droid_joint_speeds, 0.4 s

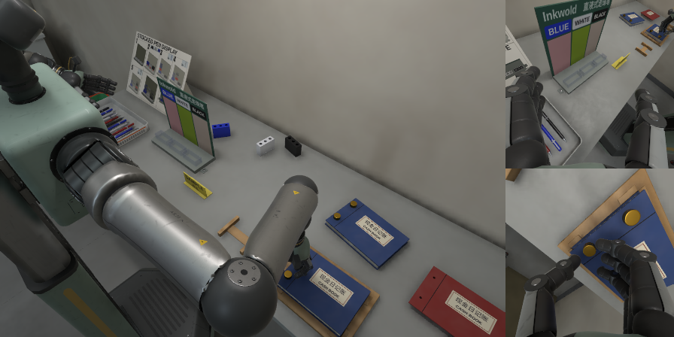R joints 21 94 -38 120 -73 -5 151, 339 -475 82, 0 1 -100, 83 -56 0, 28, tips 0 -22 145, 23 17 145, 0 24 147, -23 17 145. L joints -57 42 80 129 -77 37 144, 300 399 262, 54 -66 -51, -71 -69 13, 126, tips 0 76 145, 23 -74 147, 0 -74 147, -23 -74 147. Torso joints 729. Base. Camera -13 -738 900, 47 52 -71, 72 -70 -4

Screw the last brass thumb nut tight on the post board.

[-0.01, 0.01, 0.02, 0.02, -0.02, 0.01, -0.73, 0.60, 0.000, -0.019, 0.000, 0.000, 0.025, 0.001, 0.000, 0.015, 0.000, 0.000, 0.022, 0.001, 0.00, 0.00, 0.00, 0.00, 0.00, 0.00, 0.00, 0.00, 0.000, 0.000, 0.000, 0.000, 0.000, 0.000, 0.000, 0.000, 0.000, 0.000, 0.000, 0.000, 0.000, 0.000, 0.000, 0.000]
